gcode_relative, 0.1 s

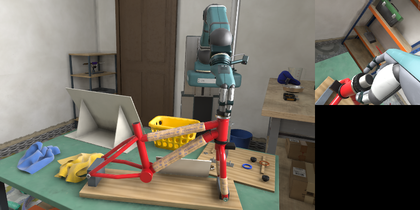R 794 -47 1047, 0 0 -100, 100 -9 0, 29, tips 10 16 124, 21 76 125, 6 45 71. Base. Camera 1470 -212 1234, -97 -6 -26, -6 100 2

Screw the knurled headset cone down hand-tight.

G91 G1 X0.0 Y0.0 Z0.0 A0.0 B0.0 C0.0 S19.3
M100 (thumb) -4.1 2.9 0.0
M100 (index) 3.7 -3.0 -0.1
